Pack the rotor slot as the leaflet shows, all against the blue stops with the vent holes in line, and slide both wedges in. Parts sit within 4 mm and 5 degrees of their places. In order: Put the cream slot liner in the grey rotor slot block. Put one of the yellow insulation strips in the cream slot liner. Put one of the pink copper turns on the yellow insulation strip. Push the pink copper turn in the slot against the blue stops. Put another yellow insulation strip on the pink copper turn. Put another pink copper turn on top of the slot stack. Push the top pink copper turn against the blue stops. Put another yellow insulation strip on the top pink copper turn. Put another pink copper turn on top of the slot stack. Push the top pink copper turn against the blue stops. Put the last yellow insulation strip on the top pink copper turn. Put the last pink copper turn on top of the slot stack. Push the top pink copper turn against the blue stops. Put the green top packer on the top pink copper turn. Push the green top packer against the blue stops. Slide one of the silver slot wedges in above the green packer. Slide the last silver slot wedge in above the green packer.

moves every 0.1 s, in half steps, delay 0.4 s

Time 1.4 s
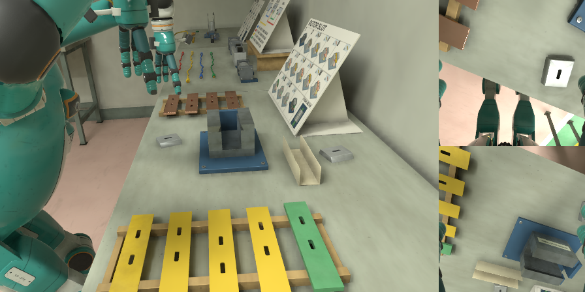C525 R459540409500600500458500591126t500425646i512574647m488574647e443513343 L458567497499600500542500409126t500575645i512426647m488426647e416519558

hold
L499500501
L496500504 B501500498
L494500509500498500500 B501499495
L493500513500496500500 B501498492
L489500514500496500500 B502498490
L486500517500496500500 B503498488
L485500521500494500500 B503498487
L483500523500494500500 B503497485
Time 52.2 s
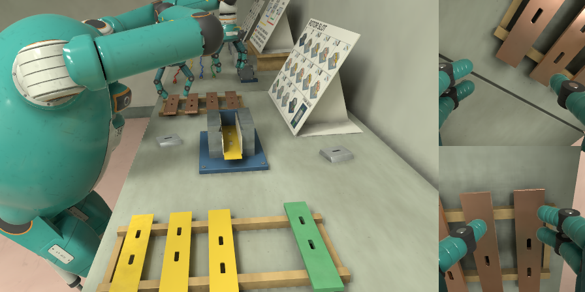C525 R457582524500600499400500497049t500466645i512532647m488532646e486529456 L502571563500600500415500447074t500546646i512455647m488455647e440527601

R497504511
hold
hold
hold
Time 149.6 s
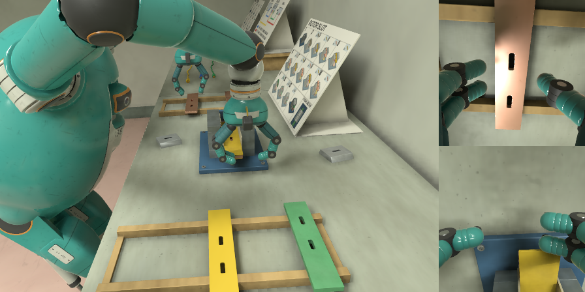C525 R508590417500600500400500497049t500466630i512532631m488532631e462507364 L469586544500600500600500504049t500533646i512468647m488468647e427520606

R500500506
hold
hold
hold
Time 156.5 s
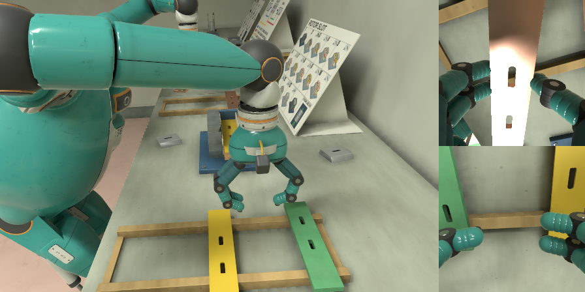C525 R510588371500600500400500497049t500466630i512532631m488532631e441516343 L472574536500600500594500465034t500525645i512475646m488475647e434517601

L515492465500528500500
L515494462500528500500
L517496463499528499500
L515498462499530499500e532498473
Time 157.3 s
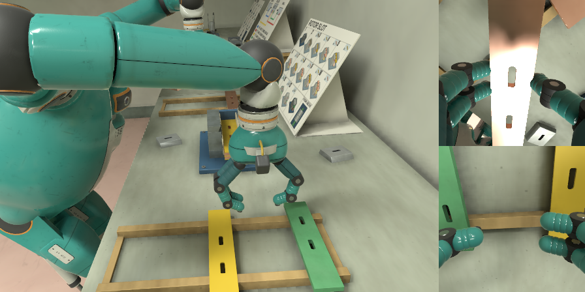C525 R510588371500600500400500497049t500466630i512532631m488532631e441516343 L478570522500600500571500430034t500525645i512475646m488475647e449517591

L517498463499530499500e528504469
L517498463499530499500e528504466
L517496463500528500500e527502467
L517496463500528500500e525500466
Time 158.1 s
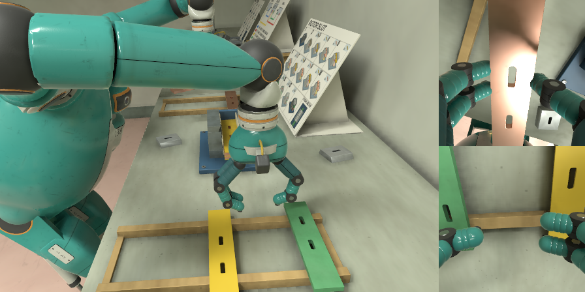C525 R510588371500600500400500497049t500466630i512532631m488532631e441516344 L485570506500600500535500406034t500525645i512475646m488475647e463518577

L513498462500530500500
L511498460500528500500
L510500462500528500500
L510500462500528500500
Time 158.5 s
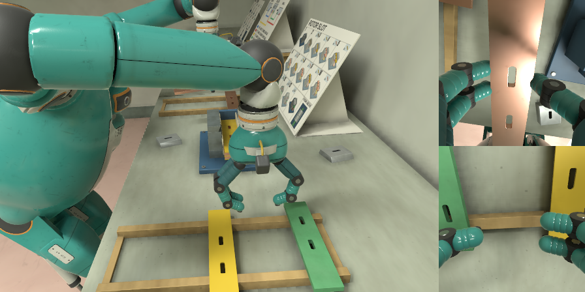C525 R510588371500600500400500497049t500466630i512532631m488532631e441516343 L488570498500600500513500401034t500525645i512475646m488475647e468519569

L511498460500528500500
L511496458500528500500
L512496456500530500500
L512498456500530500500
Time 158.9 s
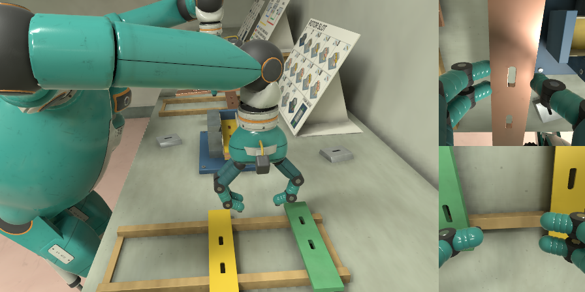C525 R510588371500600500400500497049t500466630i512532631m488532631e441516343 L490570490500600500494500400034t500525645i512475646m488475647e471520563

L511500458500530500500
L510500456500528500500
L507500456500528500500
L505498458500530500500
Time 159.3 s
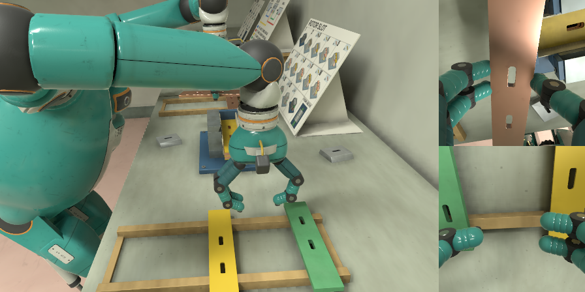C525 R510588371500600500400500497049t500466630i512532631m488532631e441516343 L493570480500600501470501405034t500525645i512475646m488475647e475521552

L505498458500530500500
L507498456500528500500
L505498455500528500500
L503498455500528500500
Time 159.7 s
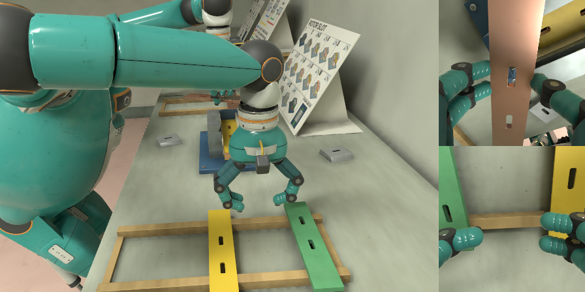C525 R510588371500600500400500497049t500466630i512532631m488532631e441516343 L495571472500600501452501412034t500525645i512475646m488475647e477522545

L503498455500528500500
L504498456500530500500
L504498456500530500500
L504498456500528500500
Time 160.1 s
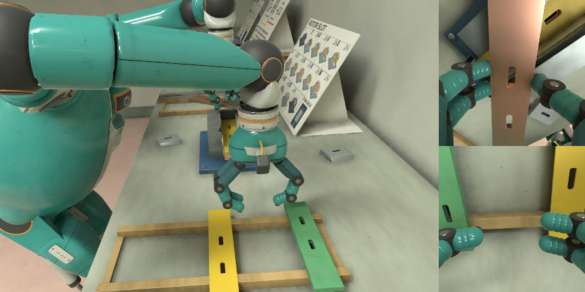C525 R510588371500600500400500497049t500466630i512532631m488532631e441516343 L496571461500600501432501426034t500525645i512475646m488475647e478523532

L503498458500528500500
L504498459500528500500
L504498456500528500500
L505498455500530500500
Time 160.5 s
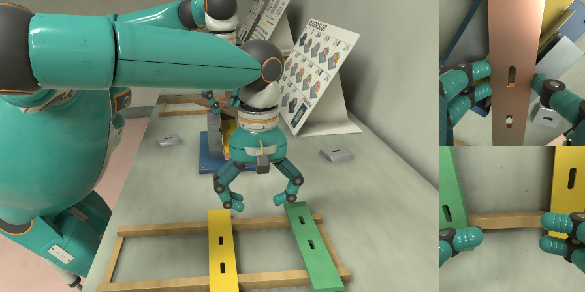C525 R510588371500600500400500497049t500466630i512532631m488532631e441516343 L497571452500600502419501441034t500525645i512475646m488475647e478523525

L504498456500530500500
L504498456500528500500t500474490i500522492m500523492
L501498456500528500500
L501500456501528499500
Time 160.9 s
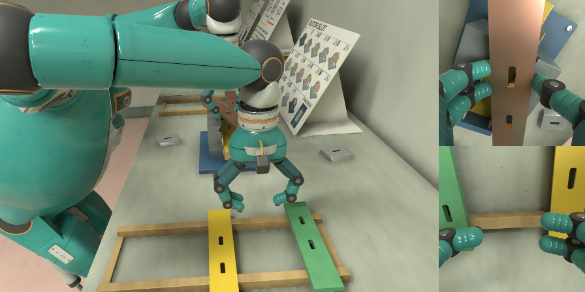C525 R510588371500600500400500497049t500466630i512532631m488532631e441516343 L498572443499600502408500460034t500525645i512475646m488475647e476523514

L504498459501526499500
L504498465500522500500
L504498476500516500500
L501498484500510500500
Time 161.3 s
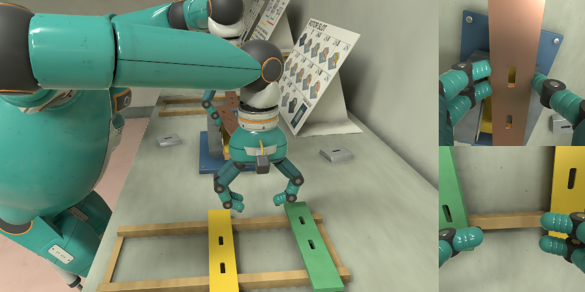C525 R510588371500600500400500497049t500466630i512532631m488532631e441516343 L499572434499600502402500481034t500526645i512475646m488475647e473523503

hold
hold
hold
L500498500
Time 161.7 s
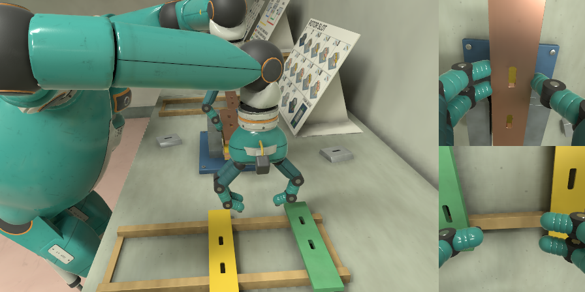C525 R510588371500600500400500497049t500466630i512532631m488532631e441516343 L500572427500600503400500495034t500526645i512475646m488475647e468523493

L500500500
L500506500
L501510499503500500500
L501512499
L501514499
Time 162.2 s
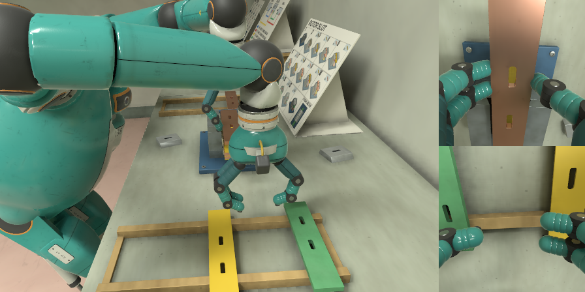C525 R510588371500600500400500497049t500466630i512532631m488532631e441516343 L500572427500600503400500496034t500526645i512475646m488475647e468523492

L501514501
L500512503
L500510503
L500510500
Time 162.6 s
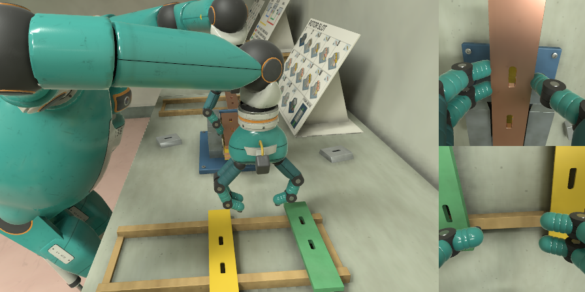C525 R510588371500600500400500497049t500466630i512532631m488532631e441516343 L500575426500600504400500496034t500526645i512475646m488475647e467525490

L500510500
L500510500
L500508500
L500508500
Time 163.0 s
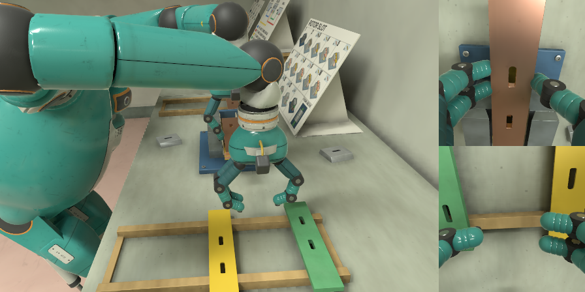C525 R510588371500600500400500497049t500466630i512532631m488532631e441516343 L501579427500600504400500496034t500526645i512475646m488475647e468527491

L500510500
L500512500
L500510500
L500508500
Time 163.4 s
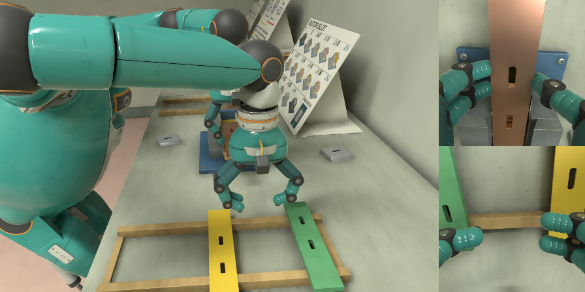C525 R510588371500600500400500497049t500466630i512532631m488532631e441516343 L501581426500600504400500496034t500526645i512475646m488475647e468528491

L500504500
hold
L500498500
hold
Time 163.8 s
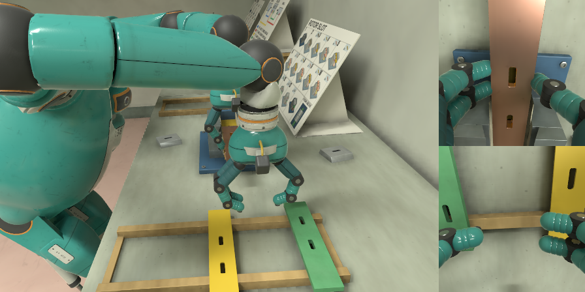C525 R510588371500600500400500497049t500466630i512532631m488532631e441516343 L501584426500600504400500496034t500526645i512475646m488475647e468529491

hold
L500500500t500486496i500511497m500511497
Lt500499500i500501500m500501500
Lt500501500i500499500m500499500
Lt500502500i500497500m500497500
Lt500503500i500496500m500496500
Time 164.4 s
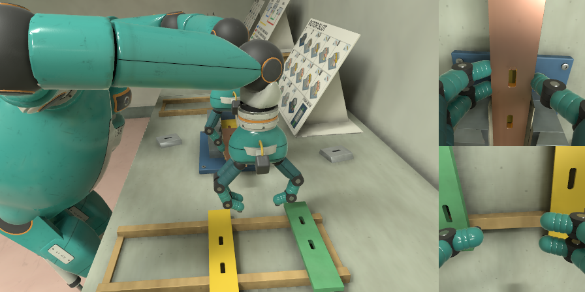C525 R510588371500600500400500497049t500466630i512532631m488532631e441516343 L501585426500600504400500496034t500526645i512475646m488475647e468530491

Lt500505500i500495500m500494500
hold
Li500497500
hold
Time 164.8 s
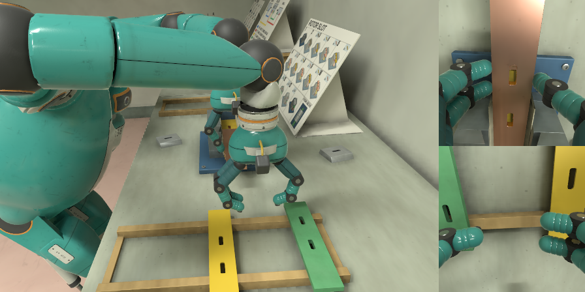C525 R509588371500600500400500497049t500466630i512532631m488532631e441516343 L501585426500600504400500496039t500529646i512473646m488473647e468530491

hold
hold
hold
L500496500
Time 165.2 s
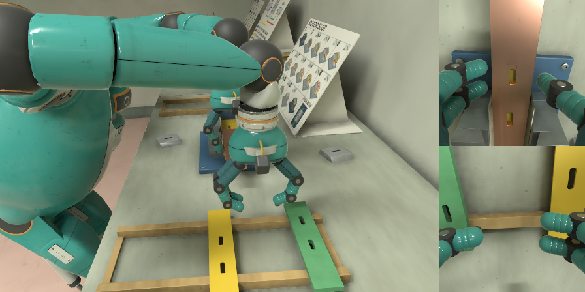C525 R509588371500600500400500497049t500466630i512532631m488532631e441516343 L501585426500600504400500496049t500533646i512468646m488467647e468530491

L501488501
L500474500
L500462500497500500500
L500454500494500500500
L500450503
L499456510497494500500
L500464517497486500500
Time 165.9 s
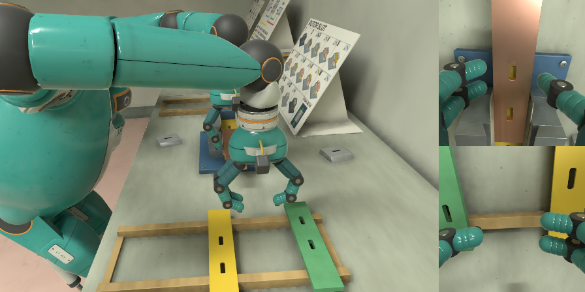C525 R509588371500600500400500497049t500466630i512532631m488532631e441516343 L501582426500600504400500496049t500533646i512468646m488467647e468528491

L502482530499478501500
L500494540500472500500
L500500545500468500500
L500500545500466500500
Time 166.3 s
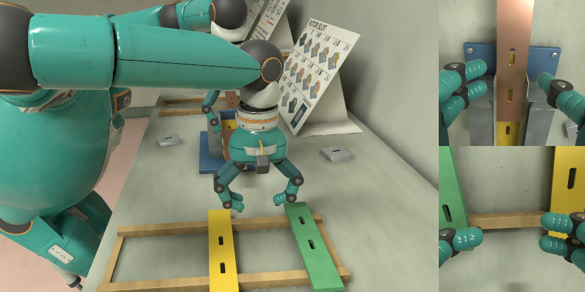C525 R509588371500600500400500497049t500466630i512532631m488532631e441516343 L501571428500600500400500493049t500533646i512468646m488467647e469522495

R499500504 L502502544501466501500
R499500510 L500502542501466501500
R499500521 L499502544500466500500
R499500533 L500502545500466500500
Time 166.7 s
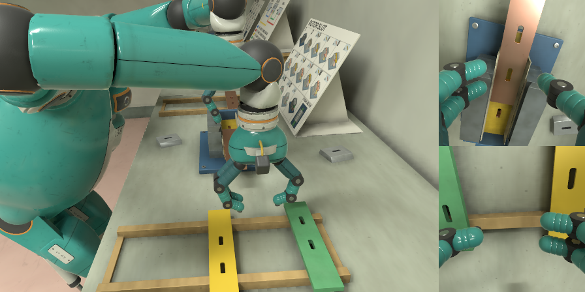C525 R509588371500600500400500497049t500466630i512532631m488532631e441516343 L501569435500600500403500475049t500533646i512468646m488467647e473522504

R500502542 L500502545500466500500
R502504547 L499502544500466500500
R500504548 L499502544500466500500
R497502548 L500500545500466503500
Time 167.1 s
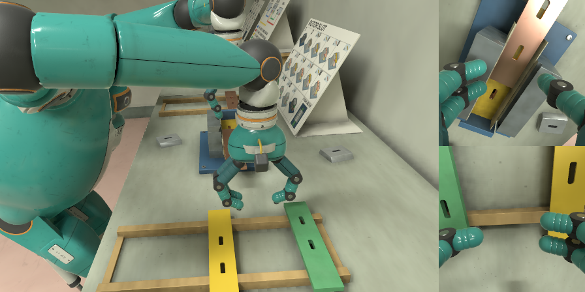C525 R509588374500600500400500497049t500466630i512532631m488532631e442515344 L500570444500600500413500451049t500533646i512468646m488467647e476522514

R496502550e518496513 L499498547500466503500
R496502550 L499500547500466500500
R499504547 L499500547500466500500
R502504544 L500500545500466500500
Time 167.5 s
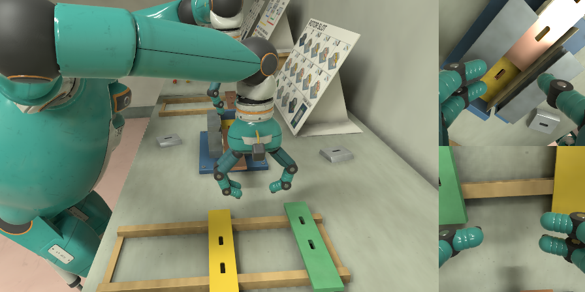C525 R509588383500600500400500497049t500466630i512532631m488532631e446513347 L500570454501600500428500430049t500533646i512468646m488467647e478522525

R500502534 L500500545500466500500
R499502524 L502502544501466501500
R497502520 L502502544501468501500
R499502518 L500502545500468500500
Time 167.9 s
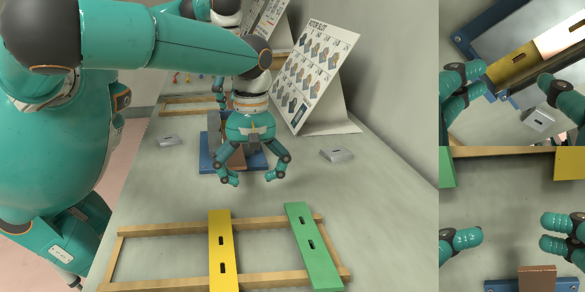C525 R509589395500600500400500496049t500466630i512532631m488532631e452511352 L500570465500600500452500413049t500533646i512468646m488467647e478522538

R500500520 L502502547500466500500
R499500521 L500502545500466500500
R499500521 L499502547500466500500
R499500521m500501500 L499500544501466501500
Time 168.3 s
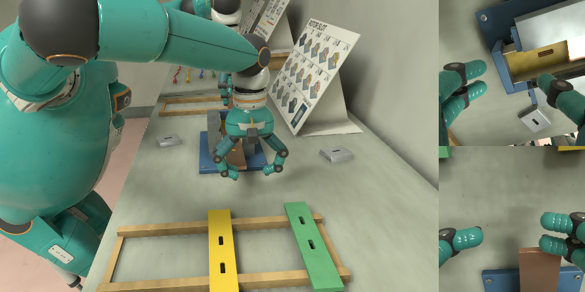C525 R508590400500600500400500497048t500466630i512532631m488532631e454510354 L500571473500600500472500404049t500533646i512468646m488467647e477522544

R499500521 L502502544501466501500
R500500520 L502506544500466500500e486494537
R500500520 L500508545500466500500
R500500520 L500506545500466500500
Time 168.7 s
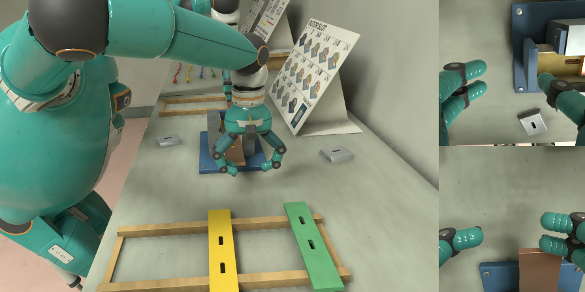C525 R508590404500600500400500496049t500466630i512532631m488532631e456509356 L500571483500600499497499400049t500533646i512468646m488467647e475522554

R499500521 L500508545500466500500
R499500521 L502510547500466500500
R500500523 L502510547500466500500
R500500523 L503510548500466500500
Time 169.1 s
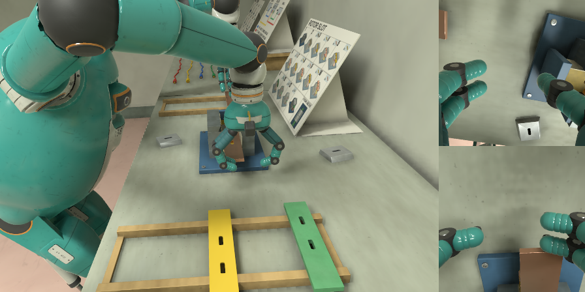C525 R508590408500600500400500496049t500466630i512532631m488532631e458508358 L501572493500600500523500403049t500533646i512468646m488467647e472521562

R500500520m500499500 L503512548501466501500
R500500520 L503514545501466501500
R500498517 L502514544500466500500
R499498516 L502512544500468500500
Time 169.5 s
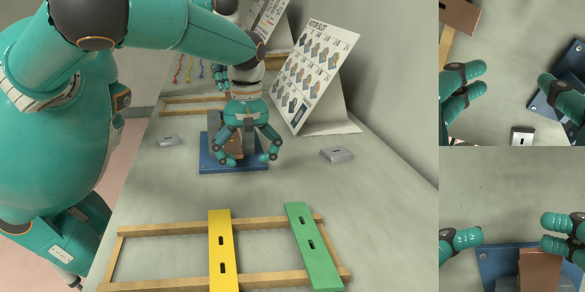C525 R508590413500600500400500496049t500466630i512532631m488533631e460507361 L501574503500600499547499412049t500533646i512468646m488467647e468522571

R499500513 L503510542500468500500
R499500510 L504512541500466500500
R499500507 L503514542500466500500
R500500506 L500514545500466500500
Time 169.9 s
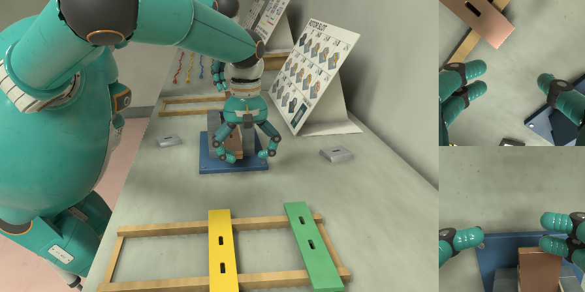C525 R508589417500600500400500496049t500466630i512532631m488532631e462506364 L501577514500600500571500429049t500533646i512468646m488467647e462523579

R500500506 L502514547500466500500
L503514545500466500500e478496523
R500500503 L503514545500466500500
L503512545500466500500
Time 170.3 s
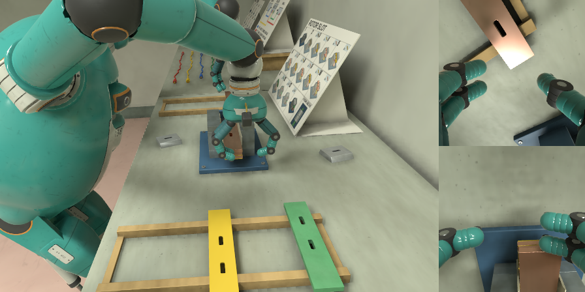C525 R507589419500600500400500496048t500466630i512532631m488532631e463506365 L502580523500600500586500449049t500533646i512468646m488467647e458524585

L502512544500466500500
L503512542500466500500
L502512538500470500500
L500512534501474501500
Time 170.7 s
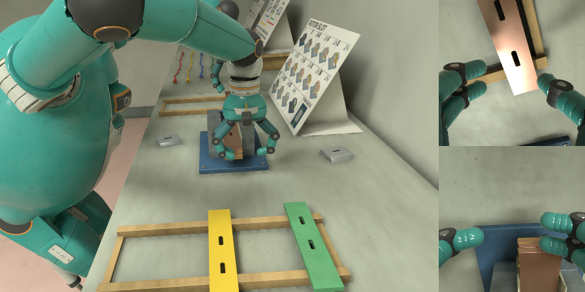C525 R508590420500600500400500496048t500466630i512532631m488532631e463506365 L503583533500600500596500473049t500533646i512468646m488467647e452524591

L502508524500482500500
L502504516500488500500
hold
hold
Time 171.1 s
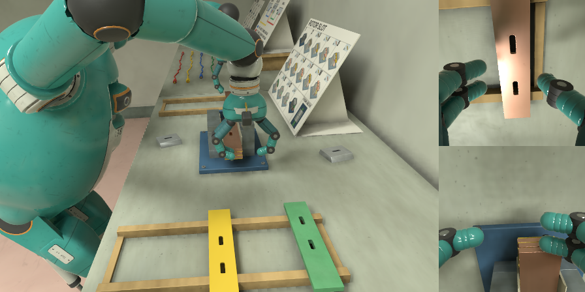C525 R508589420500600500400500496048t500466630i512532631m488532631e463506365 L503585542500600499600500496049t500533646i512468646m488467647e448525594

hold
R501498496m500501500
R501496490
R501496479
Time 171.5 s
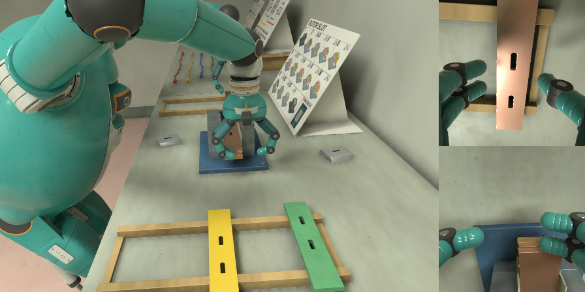C525 R508589420500600500400500496048t500466630i512532631m488532631e463506365 L503586545500600500600500504049t500533646i512468646m488467647e447525595

R500496469500498500500
R498494462500492500500m500499500
R498494462500486500500
R497496469500482500500
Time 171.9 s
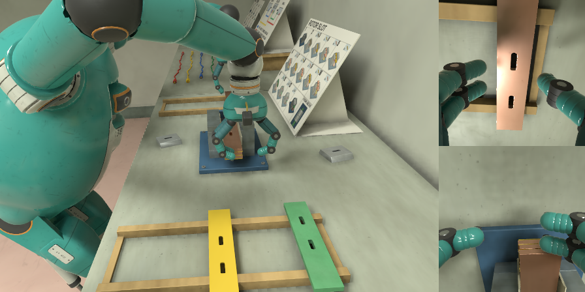C525 R508589418500600500400500496049t500466630i512532631m488532631e462506364 L503586545500600500600500504049t500533646i512468646m488467647e447525595

R496498476500478500500
R496500482500472500500
R496502482500468500500e490512485
R496502482500468500500
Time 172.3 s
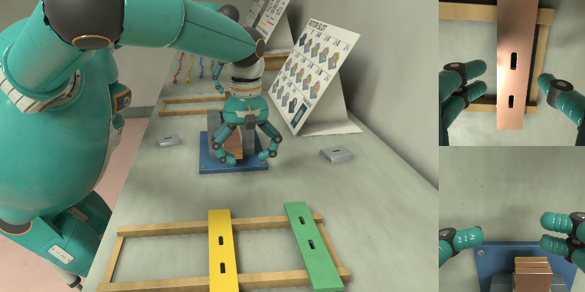C525 R507588410500600500401500487048t500466630i512532631m488532631e458507359 L503586545500600500600500504049t500533646i512468646m488467647e447525595

R494502480500466500500
R494500480500466500500
R494500480500466500500
R496502482500466500500
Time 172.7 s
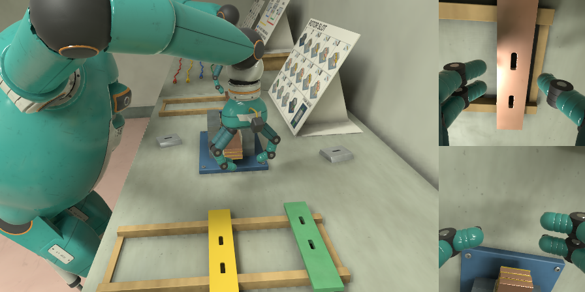C525 R506588406500600500405500468048t500466630i512532631m488532631e456509356 L503586545500600500600500504049t500533646i512468646m488467647e447525595

R496502482500466500500
R496502482500466500500
R494500480500466500500
R494500480500466500500
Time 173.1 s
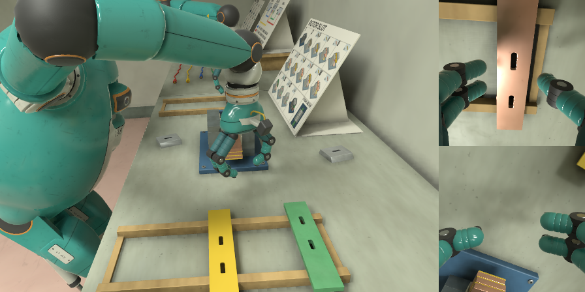C525 R505588402500600501418500442048t500466630i512532631m488532631e452510352 L503586545500600500600500504049t500533646i512468646m488467647e447525595

R494502480499466499500
R494502480499466499500
R494502480499466501500
R496502482499466501500
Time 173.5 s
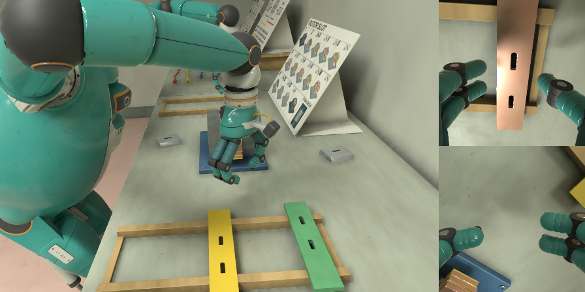C525 R504588398500600501433500425048t500466630i512532631m488532631e450511350 L503586545500600500600500504049t500533646i512468646m488467647e447525595

R496500482500466500500
R496500482500466500500
R496502482500466500500
R494502480500466500500
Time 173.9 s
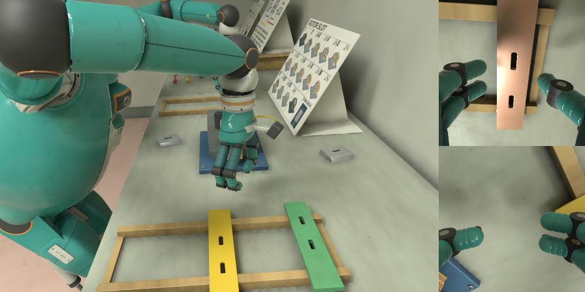C525 R503589394500600500455500411048t500466630i512532631m488532631e447513348 L503586545500600500600500504049t500533646i512468646m488467647e447525595

R493500482500466500500
R493500482500466500500
R494502480500466500500
R494502480500466500500
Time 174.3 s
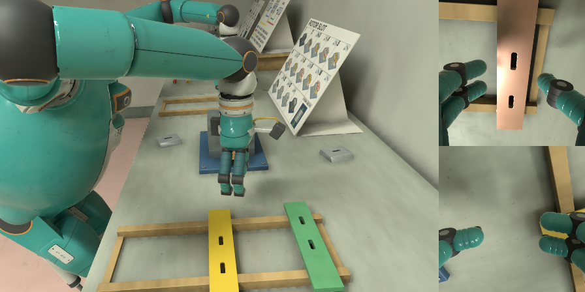C525 R502589390500600500479500402048t500466630i512532631m488532631e444514346 L503586545500600500600500504049t500533646i512468646m488467647e447525595

R494502480500466500500
R494502480500466500500
R496502482500466500500
R494502483500466500500
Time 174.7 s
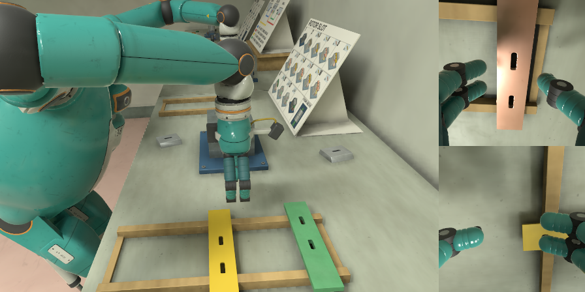C525 R500589386500600500505500400048t500466630i512532631m488532631e441516343 L503586545500600500600500504049t500533646i512468646m488467647e447525595

R493502482500464500500
R494502480500464500500
R494502480500466500500
R494502480500468500500
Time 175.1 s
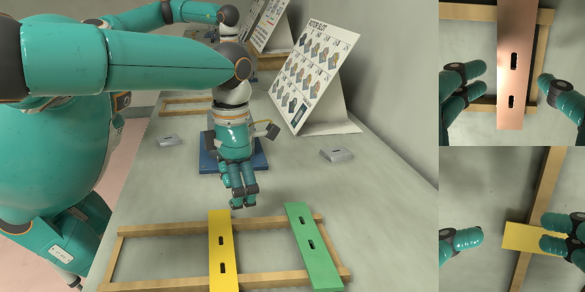C525 R499590381500600500531500405048t500466630i512532631m488532631e438517341 L503586545500600500600500504049t500533646i512468646m488467647e447525595

R494502480499466501500
R494502480499466501500
R496502482500466500500e487500496
R496500482500466500500
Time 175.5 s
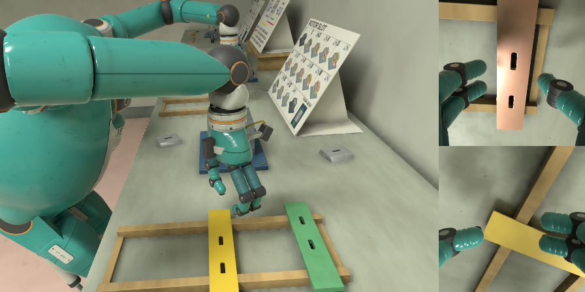C525 R498590377500600500557500418048t500466630i512532631m488532631e434520339 L503586545500600500600500504049t500533646i512468646m488467647e447525595

R494500480500466500500
R494502480500466500500
R494502480500466500500
R494502480500466500500
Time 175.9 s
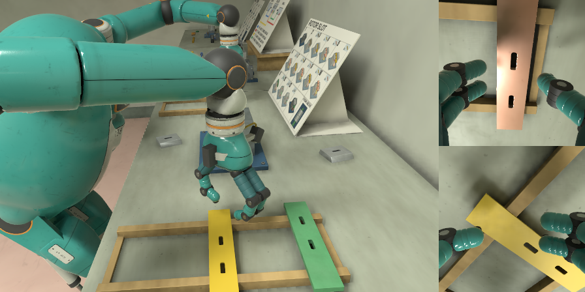C525 R497590372500600500576500435048t500466630i512532631m488532631e432521338 L503586545500600500600500504049t500533646i512468646m488467647e447525595

R494502483500466500500
R494502483500466500500
R494500480500466500500
R494500480500466500500
